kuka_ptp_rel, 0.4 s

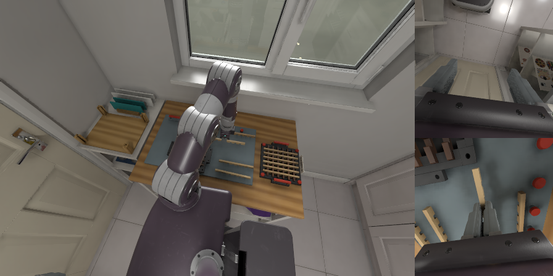R joints 107 58 5 103 0 15 74, -58 -567 57, 0 0 -100, -2 -100 0, 8. L joints -5 13 30 110 0 27 5, 382 157 205, 0 0 -100, 0 100 0, 94. Torso joints 784. Base. Head -80 58. Camera -48 -71 845, 9 -52 -85, -98 -18 0

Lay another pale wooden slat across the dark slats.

R: PTP_REL {A1 -8.86, A2 -8.10, A3 4.16, A4 11.51, A5 -0.91, A6 -8.04, A7 -15.80}
R: GRIP(0.0)
L: PTP_REL {A1 -0.08, A2 -0.02, A3 -0.01, A4 0.01, A5 -0.04, A6 0.02, A7 0.11}
